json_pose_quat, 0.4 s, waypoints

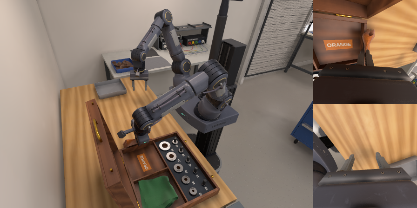R 401 -141 147, 0 0 -100, 94 -35 0, 66. L 552 233 111, 0 -40 -92, 0 -92 40, 4. Base. Camera 731 810 772, -34 -72 -60, -91 41 2
{"right": {"position": [0.401, -0.141, 0.147], "rotation": [0.001, -0.821, -0.571, 0.000], "gripper": 0.066}, "left": {"position": [0.552, 0.233, 0.111], "rotation": [0.202, 0.979, 0.000, 0.000], "gripper": 0.004}, "base": [0.000, 0.000, 0.000]}

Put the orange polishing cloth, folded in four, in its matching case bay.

{"left": {"position": [0.552, 0.308, 0.068], "rotation": [0.326, 0.945, -0.001, 0.000], "gripper": 0.006}}
